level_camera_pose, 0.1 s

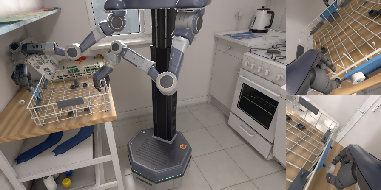R -640 413 851, 14 98 -13, 29 -17 -94, 12, tips 15 28 124, 15 65 125, 6 45 63, -10 43 56, -22 42 51. L -242 431 836, 0 100 0, 95 0 33, 10, tips 15 -29 124, 15 -64 125, 6 -43 75, -10 -40 66, -21 -39 59. Base. Camera 1328, -3 50 87, 100 6 0
R340603463514598487529483406012t500500500i500500500m500500500r500500500l500500500 L440608459500600500595500533010t500500500i500500500m500500500r500500500l500500500 B500500500

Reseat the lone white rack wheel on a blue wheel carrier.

R341603463514598487529483406000t501512497i502490497 Lm500499501
